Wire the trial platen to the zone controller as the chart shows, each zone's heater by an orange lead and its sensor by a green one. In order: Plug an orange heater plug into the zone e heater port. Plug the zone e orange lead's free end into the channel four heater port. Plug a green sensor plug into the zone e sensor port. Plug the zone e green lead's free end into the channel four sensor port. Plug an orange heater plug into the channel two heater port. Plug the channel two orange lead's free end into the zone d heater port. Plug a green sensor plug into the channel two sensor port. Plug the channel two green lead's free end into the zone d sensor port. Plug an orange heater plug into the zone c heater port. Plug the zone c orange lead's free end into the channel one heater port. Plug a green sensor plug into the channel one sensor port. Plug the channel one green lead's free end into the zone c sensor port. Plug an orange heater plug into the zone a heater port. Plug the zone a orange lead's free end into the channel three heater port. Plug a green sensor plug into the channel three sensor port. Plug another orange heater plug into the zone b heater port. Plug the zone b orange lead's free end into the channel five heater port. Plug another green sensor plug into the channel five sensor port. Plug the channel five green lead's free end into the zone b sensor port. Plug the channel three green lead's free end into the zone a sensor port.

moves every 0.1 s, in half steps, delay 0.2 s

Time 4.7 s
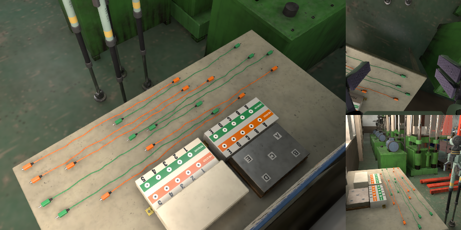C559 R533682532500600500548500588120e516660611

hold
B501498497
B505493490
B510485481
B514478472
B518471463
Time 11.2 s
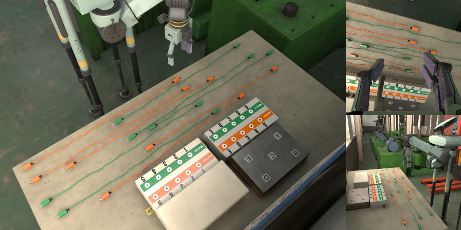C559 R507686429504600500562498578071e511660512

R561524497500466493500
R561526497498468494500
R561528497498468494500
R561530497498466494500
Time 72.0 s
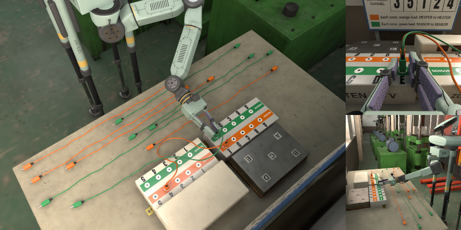C559 R539730374560511421420500440021e521680500

R471484536
R471474539
R471468536e482464531
R481472525e484468523
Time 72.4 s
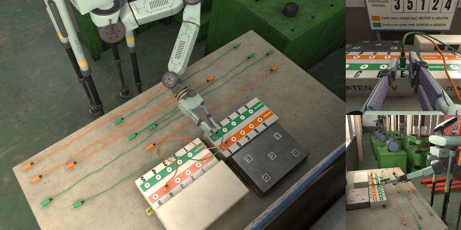C559 R535728379560511421420500440021e520678504

R488482515e490482514
Re496494505
hold
hold
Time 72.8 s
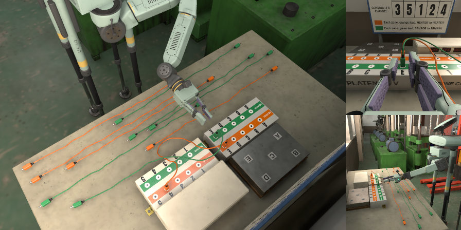C559 R531723385560512421420500440021e517672509

hold
R496492501498500501500e497502507
R491484501499500503500e498504511
R482478491501498512500e501502502
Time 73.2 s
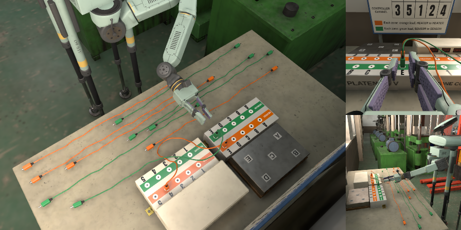C559 R531722385560511421420500440021e516671509

R473476477500494522500e505494482
R462482465501492531500e513504465
R456484457504490534500e515504451
R451488453505490535500e515492432
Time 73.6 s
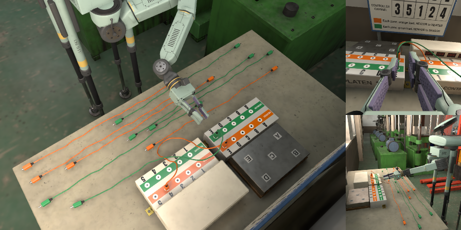C559 R526718382560518422422491438021e517671509

R449492450505490535500e510480421
R447494446505488535500e508480415
R444498446505486535500e505488407
R439498442506486534500
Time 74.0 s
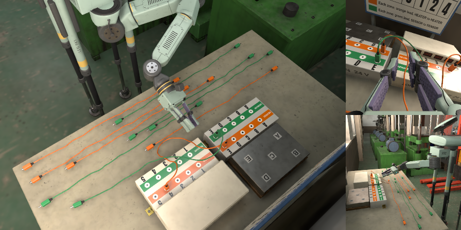C559 R516715372559536427432474432021e520670496

R436498444508484533500
R430500443508484533500
R429502442510484532500
R425502439510482532500e476500389
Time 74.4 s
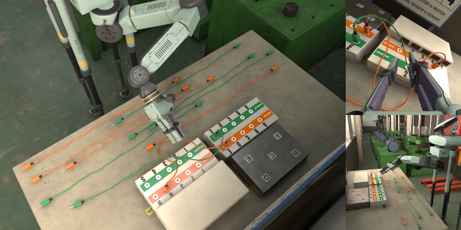C559 R503715360555554436448462423021e520668475

R424502441508480530500e468500391
R424504445508480530500e464506396
R424508448510480529500e460512401
R422508449510480529500e455514408
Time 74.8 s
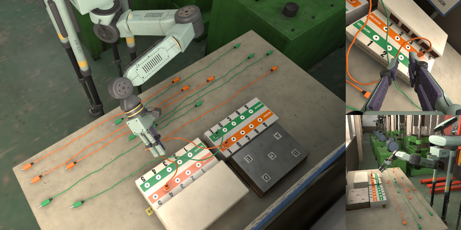C559 R487716347549570448469458415021e515668452

R419510448510480529500e450516411
R423508450509480528500e449516421
R422508452508478530500e447518425
R424508455508478530500e446512435
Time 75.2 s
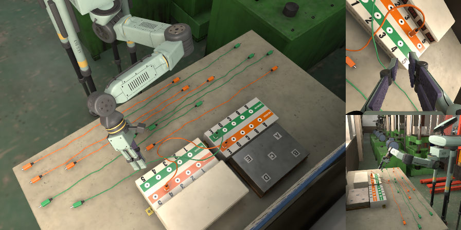C559 R470718336539583461492460409021e506671432

R425508457508480530500e445506440
R427510463510480529500e447512446
R430512465510480529500e450520451
R430514465507480529500e452526458
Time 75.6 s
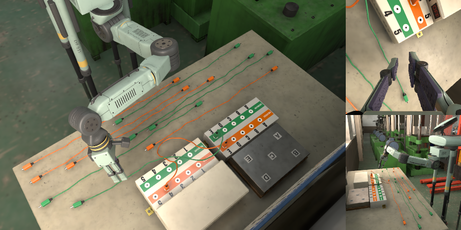C559 R454719326525593472515468406021e494674417

R430514465507480529500e453526459
R429518466508480530500e453528462
R430516468510480532500e453526466
R429520470508482530500e454530471
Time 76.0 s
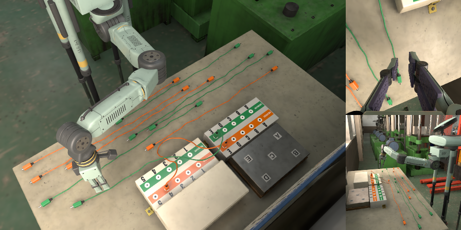C559 R439722319508598482535480408021e483679407

R427522467507482532500e452530472
R434530470505486525500e457534476
R448534477504490517500e465536480
R469532487501494509500
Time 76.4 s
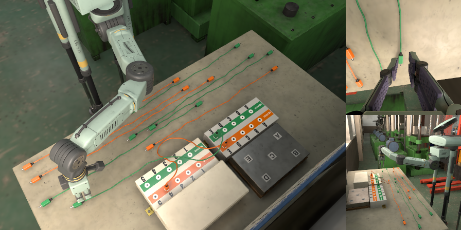C559 R424727312487599488550496413021e472684400

R487524495
R497512499
hold
R500500500
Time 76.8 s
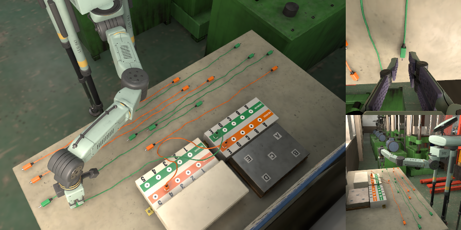C559 R418733310482598489553500415021e467690397

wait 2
R500506500
R500512500500502500500
R500526500500508500500
R500538500500512500500
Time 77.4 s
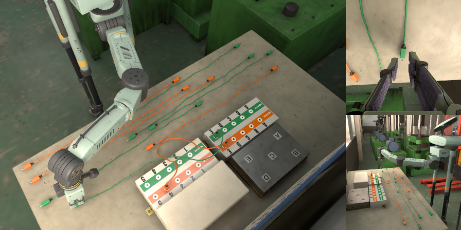C559 R418733310482598489553500415021e467691397

R502546499502510499500
R502542499
R500532500500502500500
R500520500
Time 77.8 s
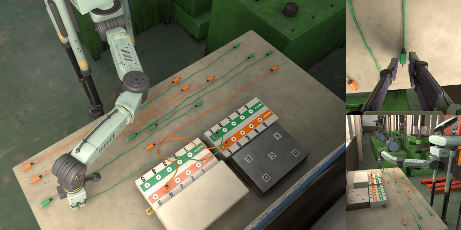C559 R418740310482598491547500412021e467695397

R500508500
hold
hold
hold
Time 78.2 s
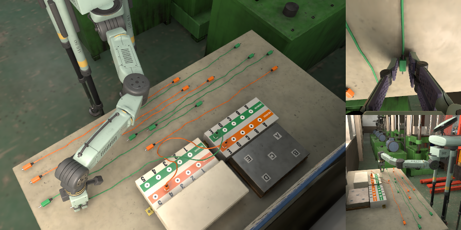C559 R418745310482598491546500411021e467697397

R500500500500500500479
hold
hold
hold
hold
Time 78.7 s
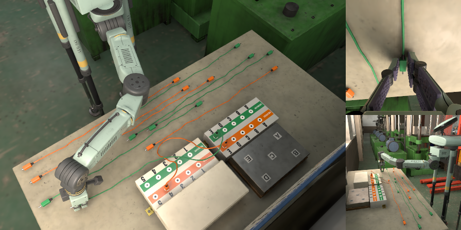C559 R418745310482598491546500411014e467697397

hold
hold
hold
hold
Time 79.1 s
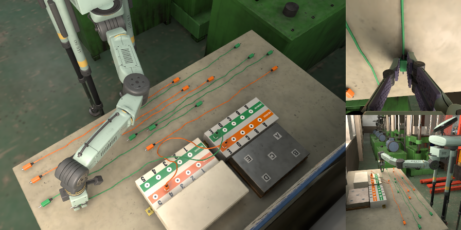C559 R418745310482598491546500411013e467697397

hold
R501492502
R505480504499502498500
R513466513497506492500e516472506
R523456523495510486500
R532452534494518480500
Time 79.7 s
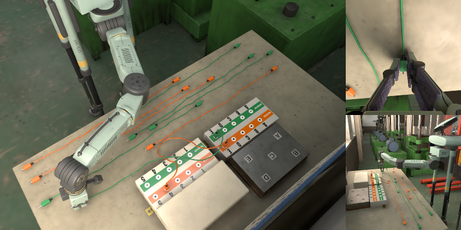C559 R418743310482598490546500411013e468697397

R538458542495522475500
R544464547495524472500
R546468551494526473500e546464529
R552470552495526475500e550464534
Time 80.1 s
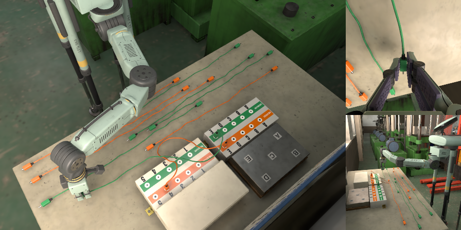C559 R425734317494599487535490407013e475689400

R554472551498526475500e546468536
R557472553498528475500e550470541
R562474557498528475500e551470547
R565474557496528476500e554472555
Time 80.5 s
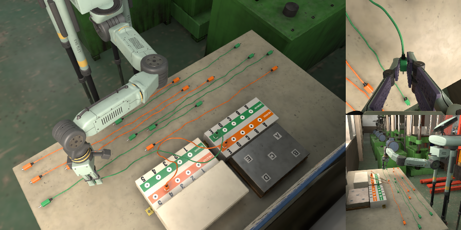C559 R435728328510598482514481403013e485682408

R570474557496528476500e555472560
R568476551495526475500e550474560
R565480546495526475500e545476559
R560484539494524473500e539478558
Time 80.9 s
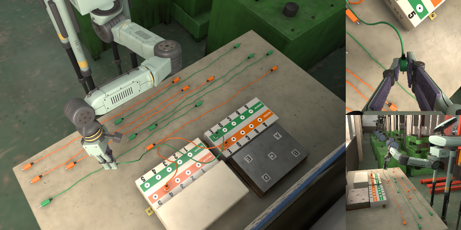C559 R449722340523594475489476403013e497676419

R555486531491522472500e531478554
R546492522490522471500e524480546
R541494514488520472500e520480540
R537494509487518470500
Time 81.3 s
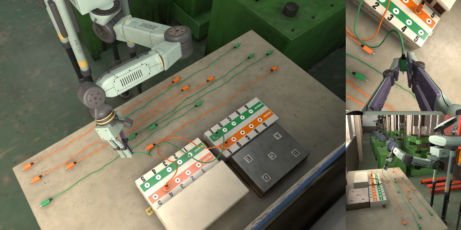C559 R462719348536586464467475409013e506672432

R536494507486516468500
R531496503487516470500
R528496498487516470500
R527498497487516470500e508504516
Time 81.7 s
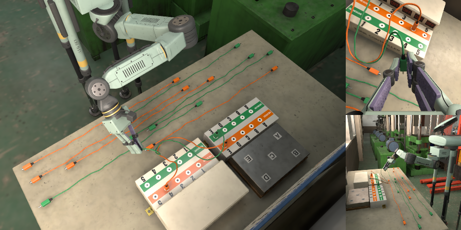C559 R470717351548573451450476417013e509668440

R527500494486516468500e513522513
R525502490486514468500e511518509
R523504487486514468500
R519504482485514467500
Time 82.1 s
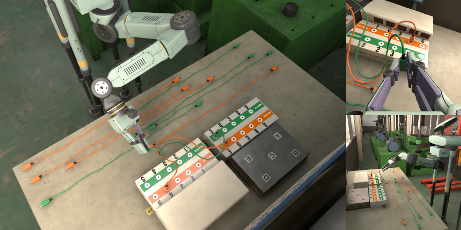C559 R476717350555556438436482426013e512668444

R519506478485514467500e502514496
R519512468486514468500e508534490
R521518459488512472500e504534485
R518524452493510478500
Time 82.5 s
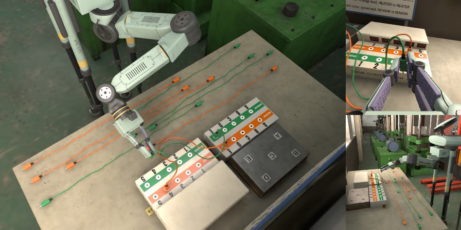C559 R480718346559535427425491434013e512670444

R514528449495506486500
R509522460
R505516475
R502506489
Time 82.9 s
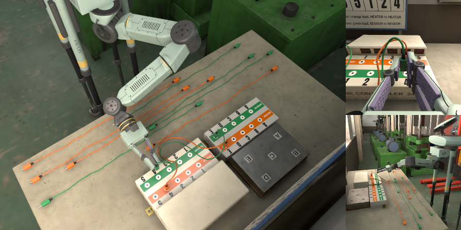C559 R484722336559520422420500440013e512676439

R501502497
hold
hold
R502504499
R501506497
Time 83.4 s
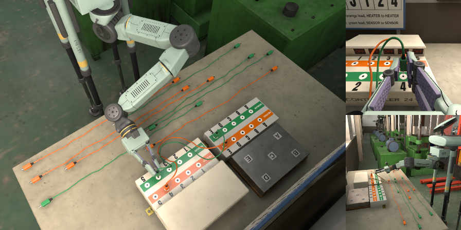C559 R485724333559520422420500440013e511678437

R501508497
R500506500
R500506500
R500508500
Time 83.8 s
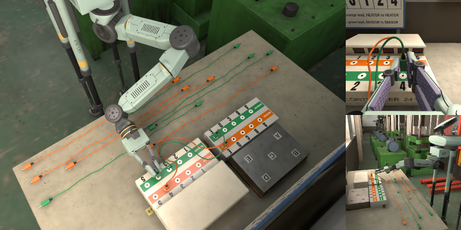C559 R485725333559520422420500440013e511678437

R500508500
R500506500
R500504500
hold
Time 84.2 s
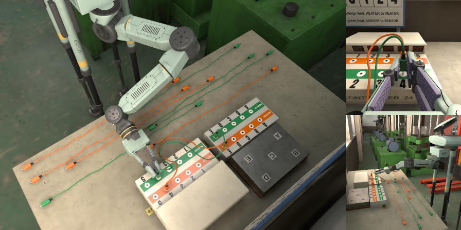C559 R485727333559520422420500440013e511679436

hold
R500506500501500502500
R500508500
R499510498
R499512498501500502500
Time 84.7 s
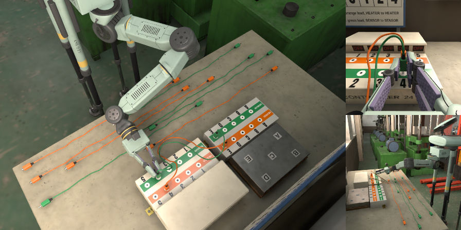C559 R485727333559520422420500440013e511680436

R499512498
R499514498502500503500
R499516498
R501518497
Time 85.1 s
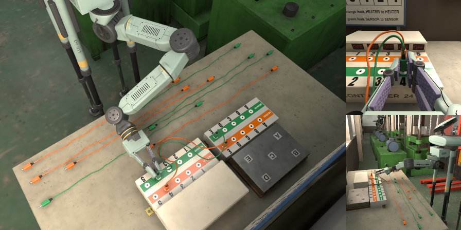C559 R485729333559520422420500440013e511681436

R501520497504502502500
R501518497
R498518497
hold
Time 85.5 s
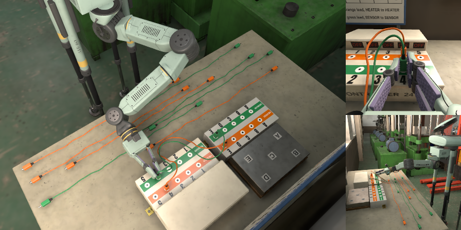C559 R485730333559521422420500440013e511682436

hold
R501512497
R499506498500502500500
R499500498
